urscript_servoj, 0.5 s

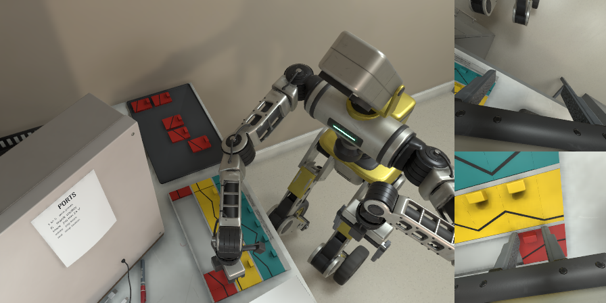R joints 78 -2 -74 45 69 -92 64, 562 -2 29, 1 0 -100, 34 94 1, 38. L joints 102 60 -76 130 -69 104 -106, 309 209 197, 0 0 -100, 0 100 0, 110. Torso joints 294. Base. Camera 872 309 1176, -42 -44 -80, -72 69 1
servoj([1.3579, -0.0358, -1.2860, 0.7852, 1.2070, -1.6083, 1.1243]) # right
rq_move(168) # right
servoj([1.7800, 1.0415, -1.3275, 2.2656, -1.2106, 1.8200, -1.8584]) # left
rq_move(0) # left
set_torso([0.294])
set_base([0.000, 0.000, 0.0000])

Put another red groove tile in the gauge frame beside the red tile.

servoj([1.3836, 0.0390, -1.2542, 0.9169, 1.2249, -1.6828, 1.1689]) # right
servoj([1.7804, 1.0405, -1.3276, 2.2658, -1.2105, 1.8202, -1.8572]) # left
set_base([0.000, 0.000, -0.0003])
